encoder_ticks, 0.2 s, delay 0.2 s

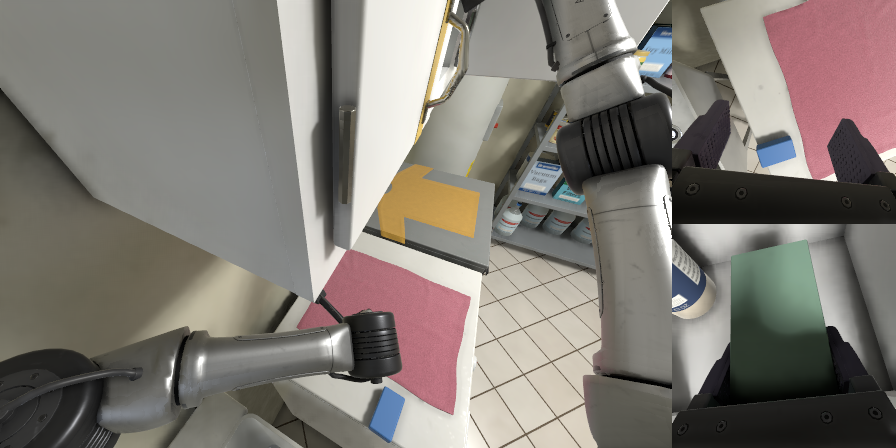R joints 122 52 -71 46 -80 88 -26, 606 -519 729, 72 37 -59, 45 -89 0, 69. L joints 94 -10 -102 104 -114 83 118, 378 -179 256, 43 -8 -90, -3 -100 8, 94. Torso joints 538. Base. Head -36 44. Camera 226 -49 762, 58 -43 -70, -59 -81 0
3431,2635,1242,2566,1140,3046,1756,69,3123,1931,885,3232,746,2996,3388,94,538,0,0,2048,1635,2550

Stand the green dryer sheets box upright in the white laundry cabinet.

3420,2664,1214,2615,1167,3015,1771,63,3123,1931,885,3233,746,2996,3388,94,538,0,0,2048,1635,2550
